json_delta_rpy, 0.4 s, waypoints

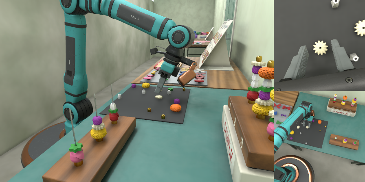R 554 -216 50, -37 6 -93, 16 99 0, 43. Camera 582 -982 301, -15 93 -32, 99 15 -4

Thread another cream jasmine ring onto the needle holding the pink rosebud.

{"arm": {"position": {"x": -0.3, "y": -0.9, "z": -25.0}, "rotation": {"roll": -0.4, "pitch": 0.1, "yaw": 0.0}, "grip": 0.36}}
